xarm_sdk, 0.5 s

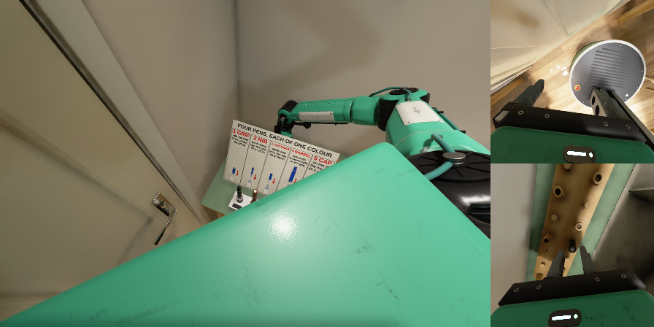R 555 -438 873, 0 0 -100, -93 36 0, 31. L 130 289 706, 0 0 -100, 0 -100 0, 110. Base. Head -26 60. Camera 113 -30 1674, 45 -22 -87, -43 -90 0
right.set_servo_cartesian([554.9, -437.7, 872.6, -179.9, 0.2, -111.3])
right.set_gripper_position(240)
left.set_servo_cartesian([130.3, 288.8, 706.1, -180.0, -0.1, 0.0])
left.set_gripper_position(850)
base.move(0.0, 0.0, 0.0)
head.move(-25.8, 60.2)

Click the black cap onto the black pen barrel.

right.set_servo_cartesian([554.4, -436.7, 845.1, -180.0, 0.2, -111.3])
left.set_servo_cartesian([130.3, 288.9, 706.0, -180.0, -0.1, 0.0])
base.move(-0.1, 0.0, 0.0)
